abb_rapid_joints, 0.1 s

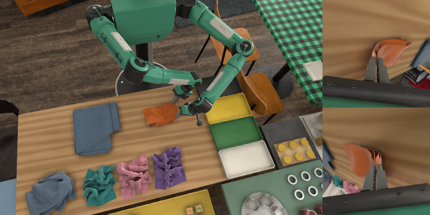R joints 94 -17 -121 80 -88 95 -88, 491 88 67, 18 -56 -81, 0 82 -57, 4. L joints 80 38 -100 90 -64 55 35, 583 90 66, -17 -56 -81, 0 -82 57, 4. Torso joints 645. Base. Camera 1034 -170 1293, -39 13 -91, 25 97 3
T_ROB_R: MoveAbsJ [94.3,-17.1,-121.0,80.2,-88.0,94.5,-87.9], vmax, fine, tool0;
T_ROB_R: g_MoveTo 3.8;
T_ROB_L: MoveAbsJ [80.0,38.1,-100.5,90.4,-63.6,55.1,35.3], vmax, fine, tool0;
T_ROB_L: g_MoveTo 4.1;
Set_torso [645.3];
Set_base [0.0,0.0,0.0];

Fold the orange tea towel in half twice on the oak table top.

T_ROB_R: MoveAbsJ [89.7,-21.1,-121.5,72.8,-89.9,99.1,-90.4], vmax, fine, tool0;
T_ROB_R: g_MoveTo 4.0;
T_ROB_L: MoveAbsJ [77.4,40.1,-100.5,88.3,-58.7,53.4,27.2], vmax, fine, tool0;
T_ROB_L: g_MoveTo 4.0;
